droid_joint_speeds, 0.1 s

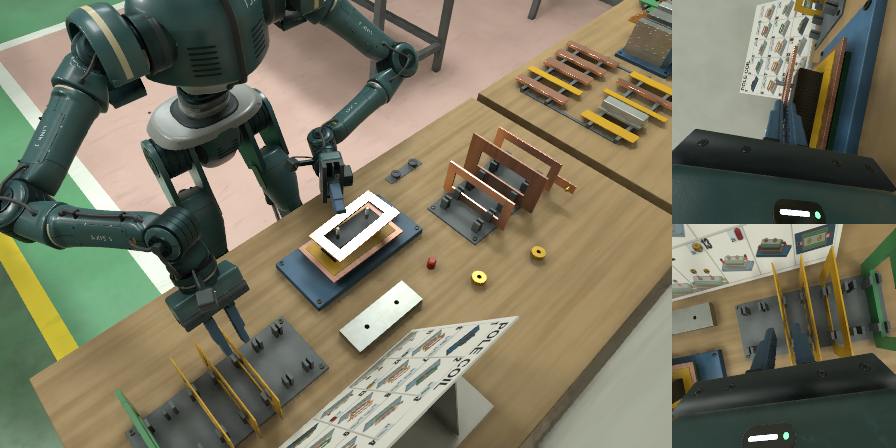R joints 55 56 -49 99 56 -78 34, 569 -329 126, 50 0 -87, 0 -100 0, 23. L joints 44 38 -92 116 -54 -53 12, 453 7 89, 86 -51 0, 0 0 -100, 5. Torso joints 416. Base. Camera 941 -453 868, -46 43 -78, 67 75 1

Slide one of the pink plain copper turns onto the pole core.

[-0.04, -0.07, -0.03, -0.11, -0.06, 0.09, -0.04, 0.79, 0.00, 0.05, -0.02, 0.00, -0.11, 0.09, 0.08, 1.00, -0.001, 0.000, 0.000, 0.00]
